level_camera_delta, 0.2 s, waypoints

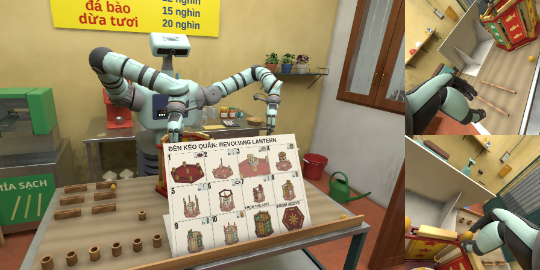R -69 298 716, 10 99 -8, -21 -5 -98, 5, tips 14 26 104, 14 50 106, 5 38 52. L 312 318 1030, 0 100 0, 12 0 99, 29, tips 12 -19 104, 17 -60 106, 3 -60 105. Base. Camera 510, 1 33 94, 100 -3 0

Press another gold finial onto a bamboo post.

R501501500500500500495t501513496i502486494m500500500 L500500500500500500499t500500500i500500500m500501500 B500500500
